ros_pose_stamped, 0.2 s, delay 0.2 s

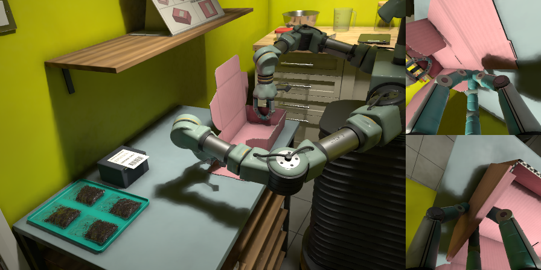R 465 8 837, 0 0 -100, 2 100 0, 3, tips 0 -15 146, 6 4 144, -4 4 145. L 516 345 846, 0 -70 -71, 1 71 -70, 0, tips 0 5 147, 6 -4 146, -5 -4 147. Base. Camera 87 1147 1413, 45 -75 -48, -88 -47 -8
right_pose: {position: {x: 0.4653, y: 0.0085, z: 0.8368}, orientation: {x: -0.008, y: -1.000, z: -0.001, w: 0.001}}
right_gripper: {position: 0.0030}
right_thumb: {thumb_x: 0.0000, thumb_y: -0.0151, thumb_z: 0.1457}
right_index: {index_x: 0.0061, index_y: 0.0041, index_z: 0.1442}
right_middle: {middle_x: -0.0042, middle_y: 0.0043, middle_z: 0.1454}
left_pose: {position: {x: 0.5164, y: 0.3449, z: 0.8456}, orientation: {x: -0.005, y: -0.925, z: 0.381, w: 0.000}}
left_gripper: {position: 0.0000}
left_thumb: {thumb_x: 0.0000, thumb_y: 0.0045, thumb_z: 0.1466}
left_index: {index_x: 0.0058, index_y: -0.0041, index_z: 0.1458}
left_middle: {middle_x: -0.0049, middle_y: -0.0043, middle_z: 0.1470}
base: {forward: 0.0000, left: 0.0000, turn_left: 0.000}

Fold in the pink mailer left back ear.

right_pose: {position: {x: 0.4655, y: 0.0084, z: 0.8323}, orientation: {x: -0.008, y: -1.000, z: -0.002, w: 0.002}}
right_gripper: {position: 0.0133}
right_thumb: {thumb_x: 0.0000, thumb_y: 0.0044, thumb_z: 0.1346}
right_index: {index_x: -0.0152, index_y: -0.0088, index_z: 0.1275}
right_middle: {middle_x: 0.0178, middle_y: -0.0104, middle_z: 0.1262}
left_pose: {position: {x: 0.5741, y: 0.3336, z: 0.8436}, orientation: {x: -0.050, y: -0.924, z: 0.378, w: 0.021}}
left_gripper: {position: 0.0262}
left_thumb: {thumb_x: 0.0000, thumb_y: -0.0172, thumb_z: 0.1322}
left_index: {index_x: -0.0188, index_y: 0.0104, index_z: 0.1258}
left_middle: {middle_x: 0.0216, middle_y: 0.0127, middle_z: 0.1245}
base: {forward: 0.0002, left: 0.0000, turn_left: 0.000}
